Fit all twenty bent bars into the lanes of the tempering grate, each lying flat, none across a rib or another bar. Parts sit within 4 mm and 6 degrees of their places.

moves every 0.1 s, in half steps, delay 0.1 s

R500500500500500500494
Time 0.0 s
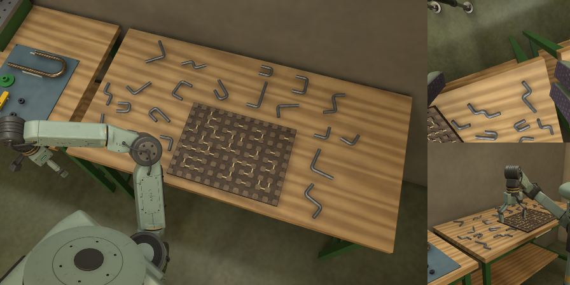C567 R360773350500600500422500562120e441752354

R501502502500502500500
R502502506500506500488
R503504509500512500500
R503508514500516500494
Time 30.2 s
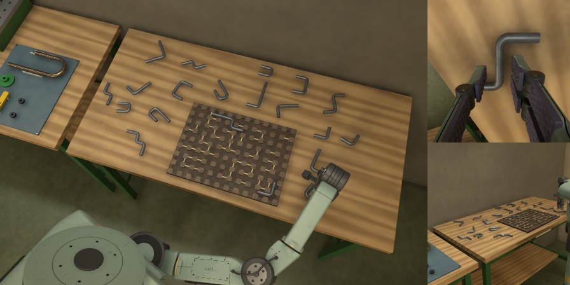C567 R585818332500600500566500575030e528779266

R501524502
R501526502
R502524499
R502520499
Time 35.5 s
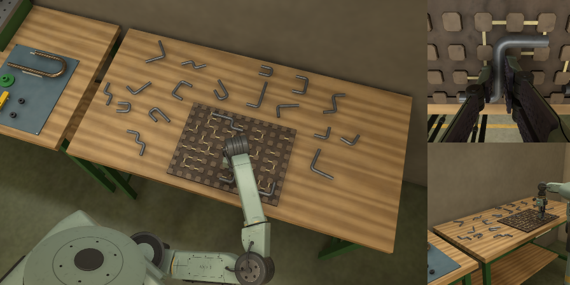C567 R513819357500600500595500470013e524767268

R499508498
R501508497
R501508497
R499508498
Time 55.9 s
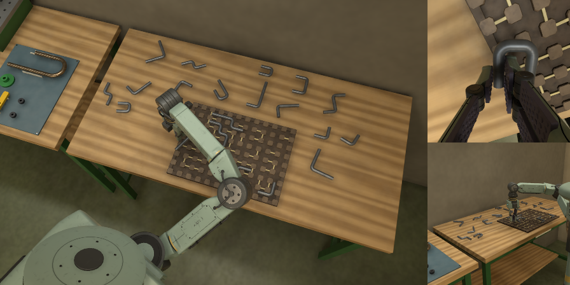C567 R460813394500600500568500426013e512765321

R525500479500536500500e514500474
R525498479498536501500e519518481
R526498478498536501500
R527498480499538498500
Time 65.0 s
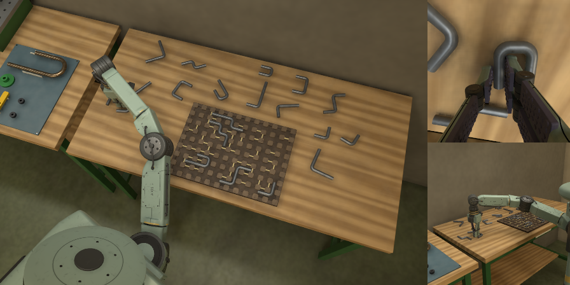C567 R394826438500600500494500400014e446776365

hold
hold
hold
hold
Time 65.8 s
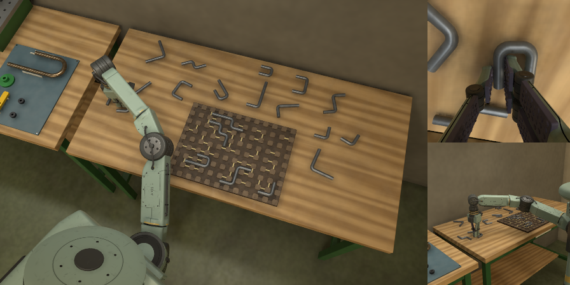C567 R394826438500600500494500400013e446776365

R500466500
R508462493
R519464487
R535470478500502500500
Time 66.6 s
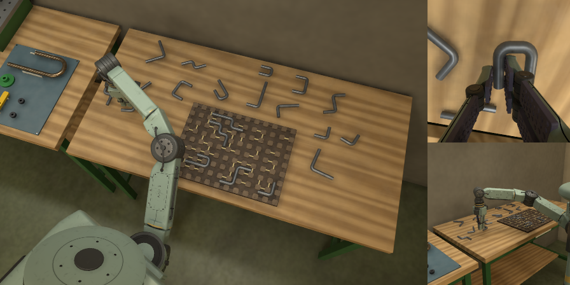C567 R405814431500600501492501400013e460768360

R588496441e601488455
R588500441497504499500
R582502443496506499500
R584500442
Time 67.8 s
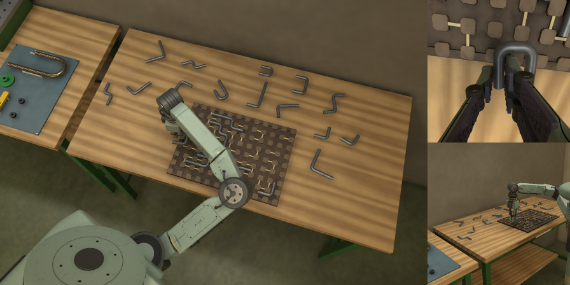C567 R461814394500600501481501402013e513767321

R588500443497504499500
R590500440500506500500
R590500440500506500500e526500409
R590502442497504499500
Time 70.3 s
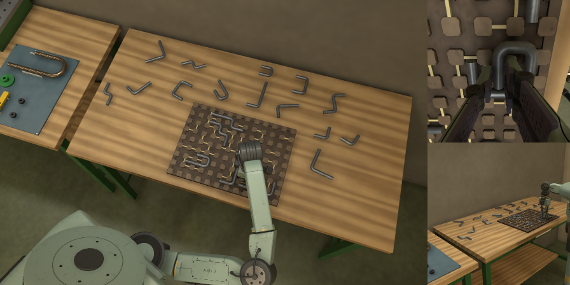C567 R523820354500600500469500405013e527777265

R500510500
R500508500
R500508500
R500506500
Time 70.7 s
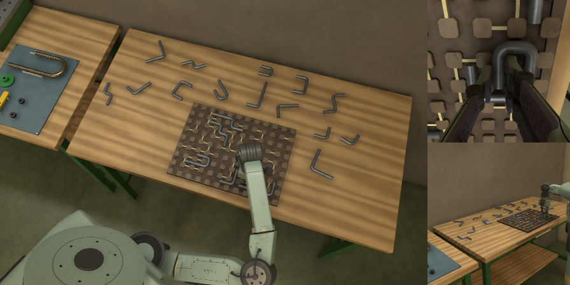C567 R523823354500600500469500405013e527778265

R500504500
hold
hold
hold
R500500500500500500514
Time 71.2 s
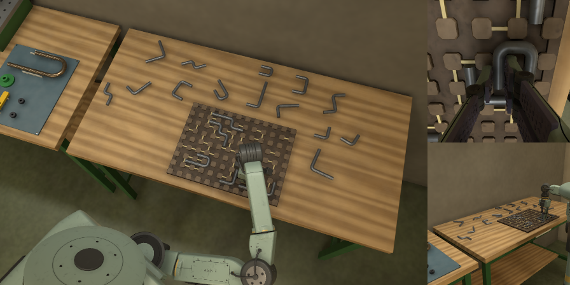C567 R523824354500600500469500405013e527778265

R500500500500500500508
hold
hold
R500500500
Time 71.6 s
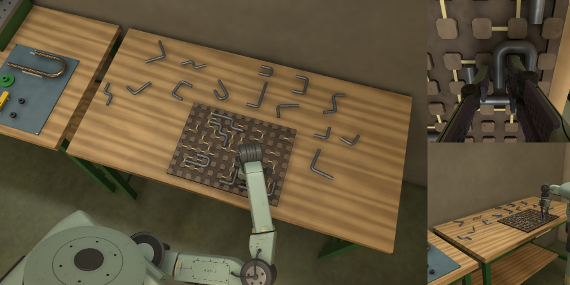C567 R523823354500600500469500405021e527778265

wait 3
R500494500
R500486500
R498474501
R498462501
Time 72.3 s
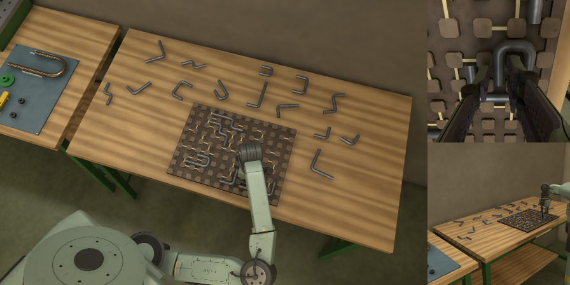C567 R523820354500600500469500405021e527777265

R498456501
R498456501
R500464500
R501476502
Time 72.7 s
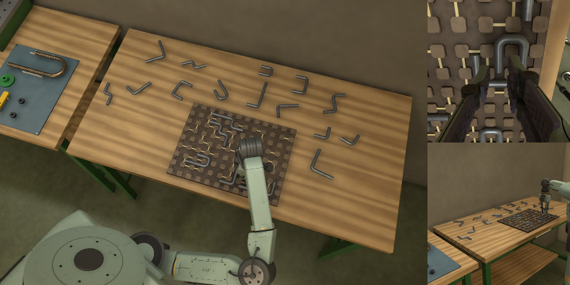C567 R523812354501600500469501405021e526773266

R501488502
R500496500
hold
hold
hold
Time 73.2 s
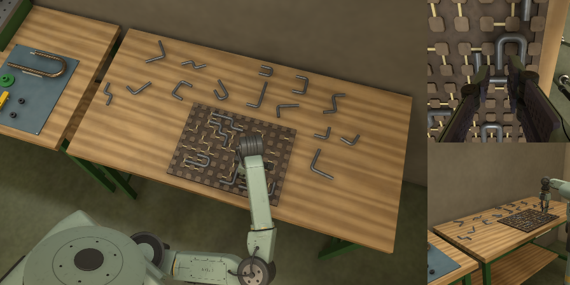C567 R523810354500600500469500405021e525771266

B503504506
B508512517
B514520529
B519527539
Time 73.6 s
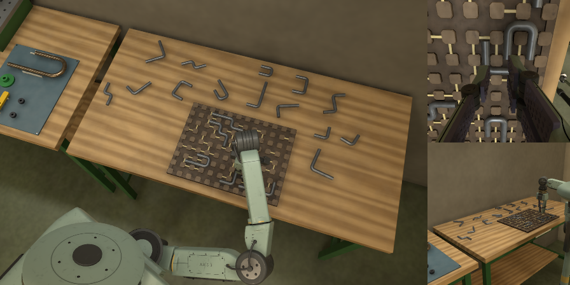C567 R518810361500600501472501404021e524771271

B523533546
R501500502 B525537552
B527540556
B526538554
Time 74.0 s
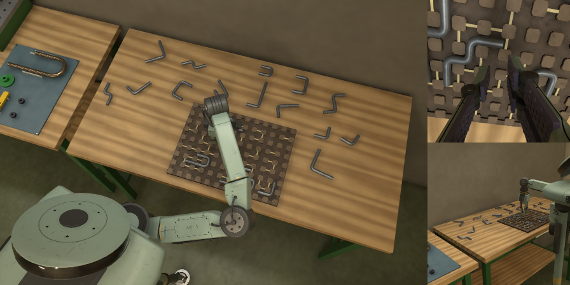C567 R489810398500600500489500401021e508771312

B525537552
B522532546
B518527538
B514520529
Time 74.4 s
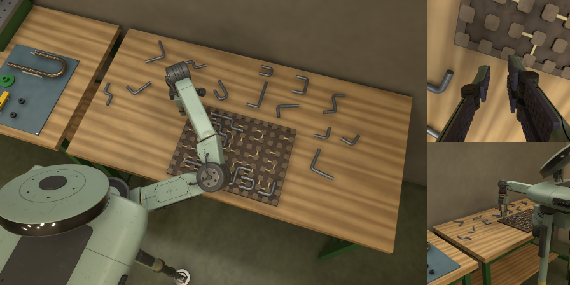C567 R459810425501600500503500400021e490771343

B508512517
hold
hold
hold
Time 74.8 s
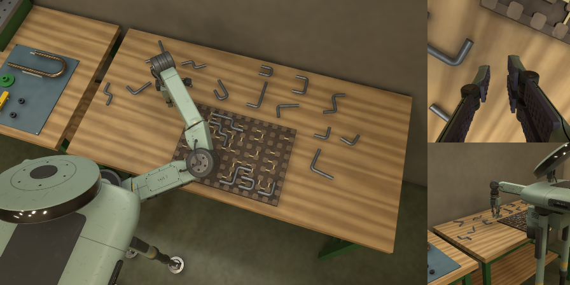C567 R452810430501600500506500400021e486771349

hold
hold
hold
R497510509500498500504
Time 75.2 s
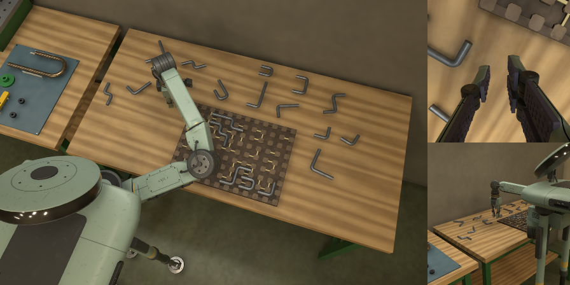C567 R452810429500600500506500400021e486771349

R492518520500498500503
R489514535498496501500
R485504549500494500500
R478500566500492500500
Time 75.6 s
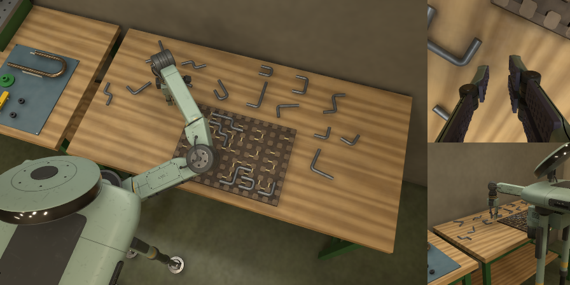C567 R450812435500600500508500400024e485772353

R472500579500490500503
R469500589502490499500
R467500591502490499505
R467498596502488499500
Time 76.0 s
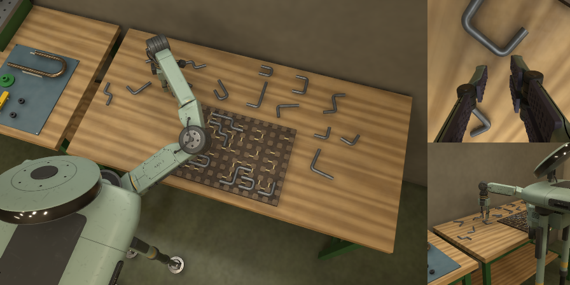C567 R443812455500600499516499401029e476772374

R466498598502488499500
R467498596502488499500
R469500595502488499500
R468504593502488499500
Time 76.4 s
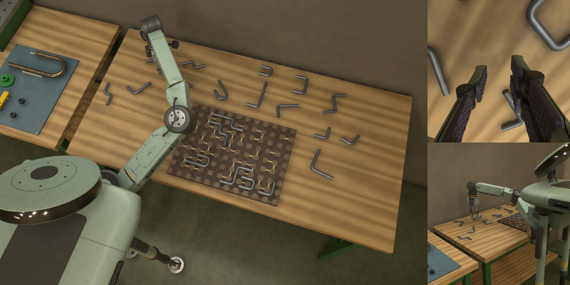C567 R437812473500600499524499403029e465772388

R471510588504490499500
R474514572504492499500
R477520558504492499500
R484524541
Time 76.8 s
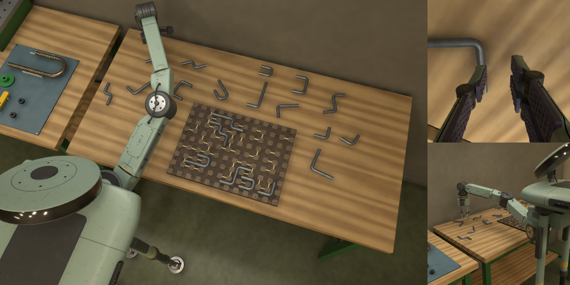C567 R431814490499600499531499405029e447774404

R491526528502498499500
R496518514
hold
hold
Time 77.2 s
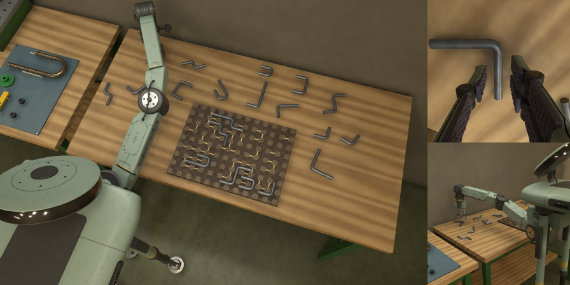C567 R429819496500600500533500406029e440777408

hold
hold
R503506501500498500500
R503514501
R501524502
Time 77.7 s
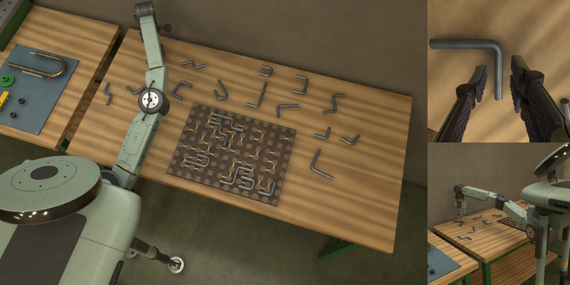C567 R429819496500600500533500406029e440778408

R501526502
R501524502
R500520500
R500512500
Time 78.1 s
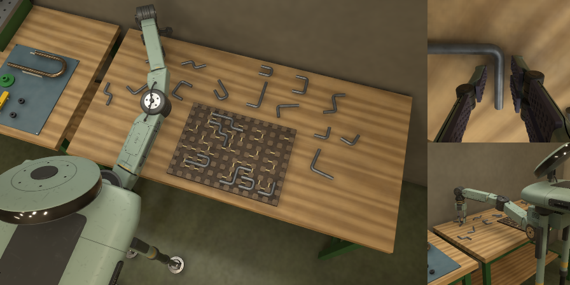C567 R429825496500600500534500406029e442781408

R500506500
hold
hold
R500500500500500500471
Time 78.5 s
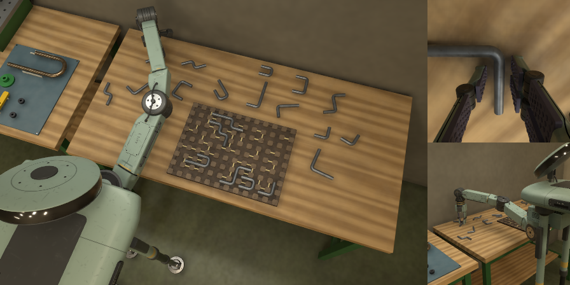C567 R429826496500600500534500406029e442781408

hold
hold
hold
hold
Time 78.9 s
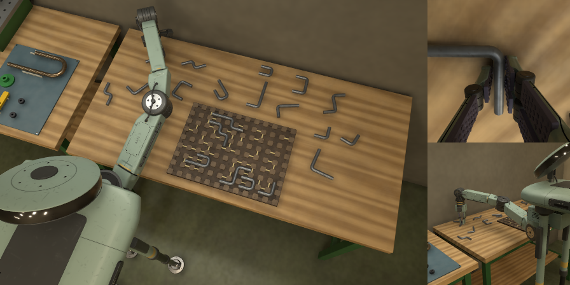C567 R429826496500600500534500406014e442781408

hold
hold
hold
hold
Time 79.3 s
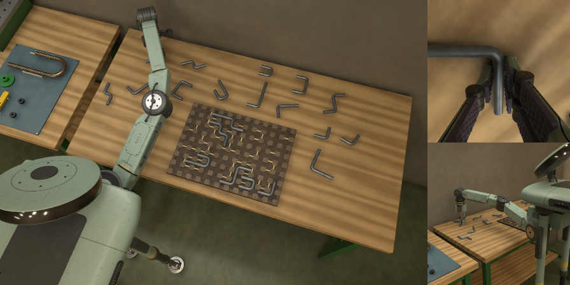C567 R429826496500600500534500406013e442781408

hold
R500494500
R500486500
R500474500
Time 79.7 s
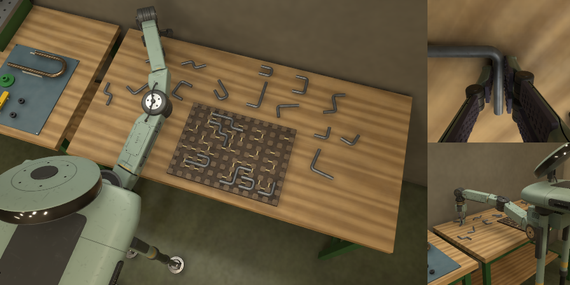C567 R429825496500600500534500406013e442781408

R501466497
R506462492500496500500
R512462485500492500500
R518466477502486499500
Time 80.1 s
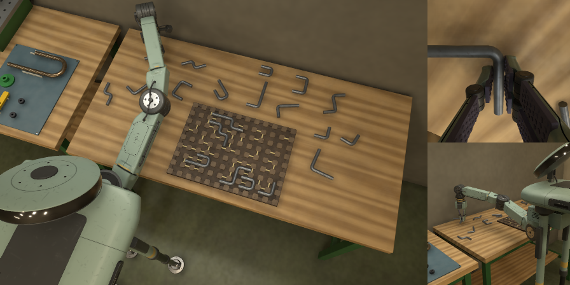C567 R431817494500600500536500407013e442777407

R523474467500480500500
R531482456500474500500
R539488447500468500500
R545494440498464501500
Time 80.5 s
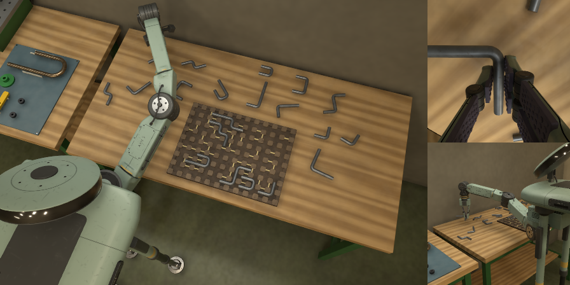C567 R437813485501600501554500416013e454774399

R547498438499464503500
R548500435498462501500
R547498433498462501500e561510442
R547500433498462501500
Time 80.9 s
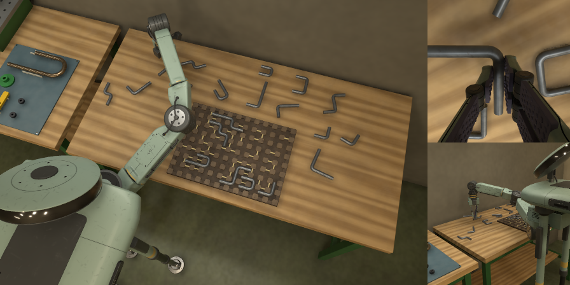C567 R446813473500600500573500431013e465774390

R547502438500462500500
R545502439498462501500
R545500439498462501500
R547498438498462501500e535490433
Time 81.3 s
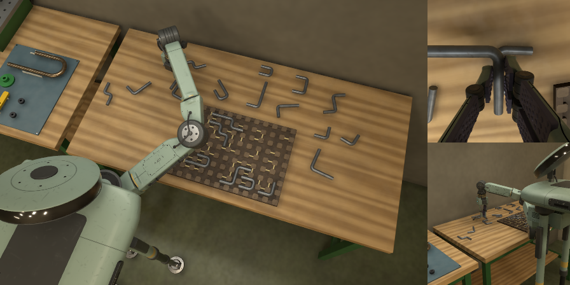C567 R456814459500600500589500455013e476776376

R547498438500464500500e529482429
R548498435500462500500
R547500438499462503500
R547500438499464503500
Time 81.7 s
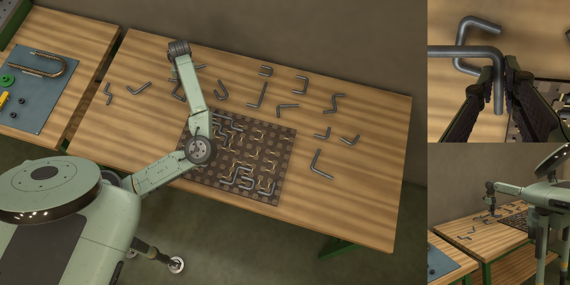C567 R466814446501600501598500482013e483775361

R547498438500464500500e520496434
R548498435500462500500e514482428
R545498434498462501500
R545500434498462501500
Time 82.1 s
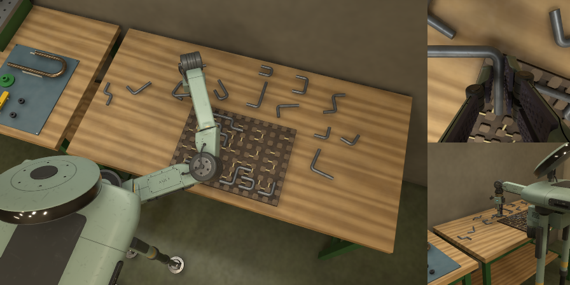C567 R476814432500600501599500510013e488774346

R544498437500462500500e505498435
R543498439500464500500e499484433
R544498437498464501500
R545500439500464500500
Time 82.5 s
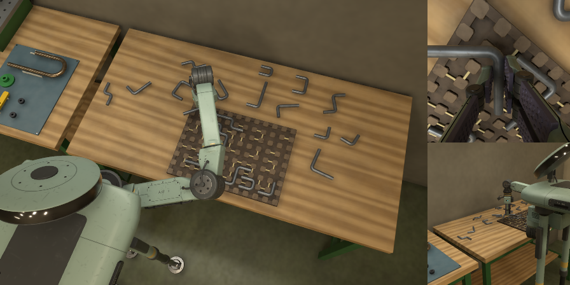C567 R486814418500600500593500538013e489774331

R546502436500462500500e498502437
R545500434498462501500e490488438
R544496437498462501500
R545498439500462500500
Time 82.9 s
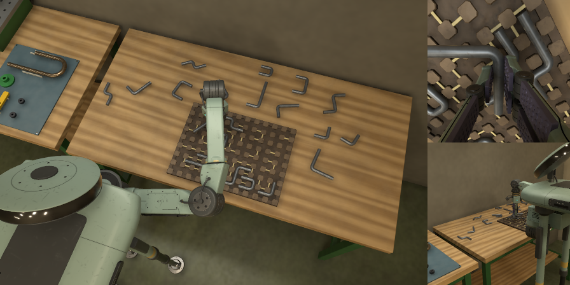C567 R496814404500600500578500562013e489774318

R547498440500462500500e488498447
R547500438500462500500e482484447
R542498437499464498500
R541500440499464498500
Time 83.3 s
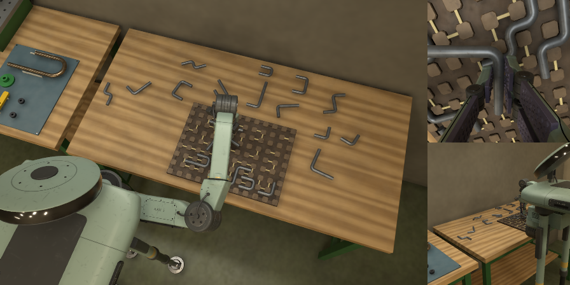C567 R506814391500600500557500582013e486774306

R540502444498466501500e487502462
R537508452498472501500e485486467
R529512461500478500500
R519516475500484500500
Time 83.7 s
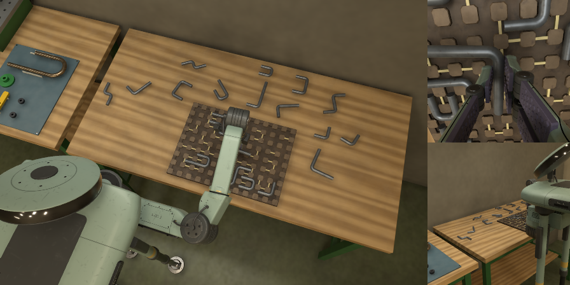C567 R514815379500600500537500593013e483774297

R511518484498490501500
R506512492
R501504497500498500500
hold
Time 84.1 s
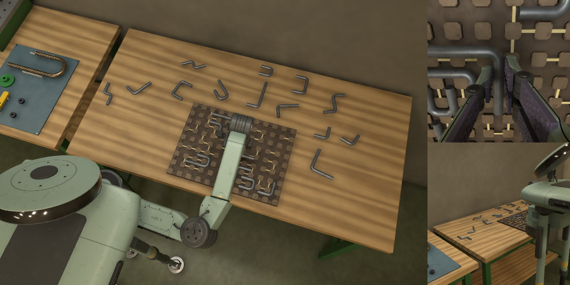C567 R516818376500600500530500595013e483777294

hold
hold
R500502500
R499506498
R499510498
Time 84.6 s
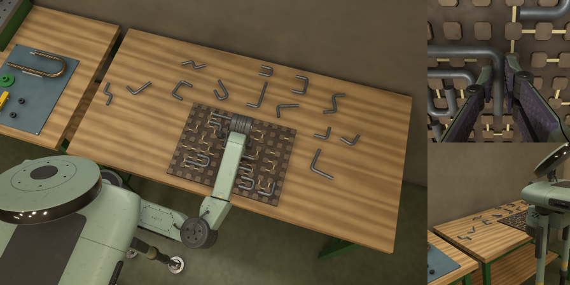C567 R516819376500600500530500595013e483777294

R499510498
R499508498
R499508498
R500508500
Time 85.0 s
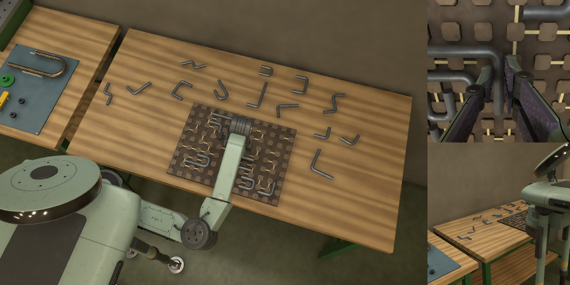C567 R516821376500600500530500595013e483778293

R500508500
R498506501
hold
R500500500
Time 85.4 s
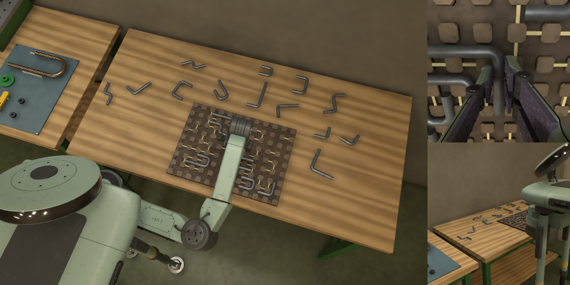C567 R516823376500600500530500595013e483779293

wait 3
R500500500500498500515
R500500500500500500508
hold
hold
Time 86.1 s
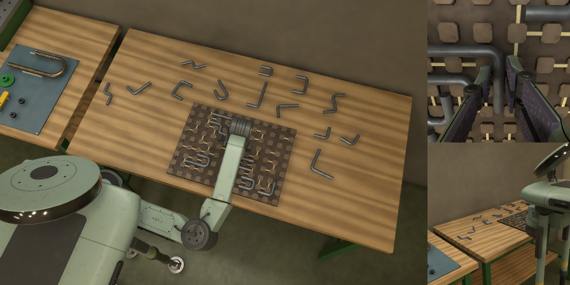C567 R516823376500600500530500595021e483779293

hold
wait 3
R498496501
R498488501
R500476500
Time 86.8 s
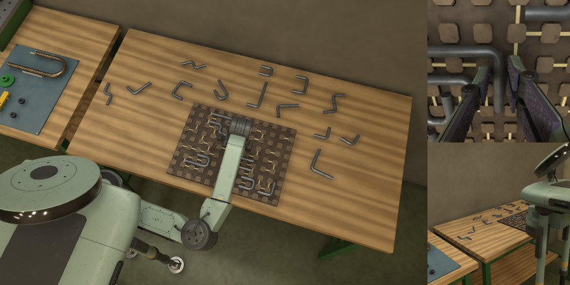C567 R516823376500600500530500595021e483779293

R500468500500500500504
R497470509500502500500
R494476521500506500500
R493482536500510500500
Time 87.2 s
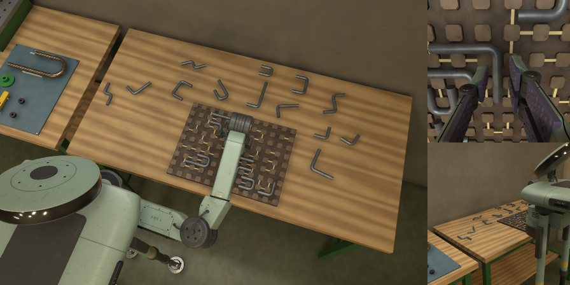C567 R515816377500600500531500595025e483776294

R492486551500514500500
R489492567500520500500
R487494580500524500500
R485496587500528500505
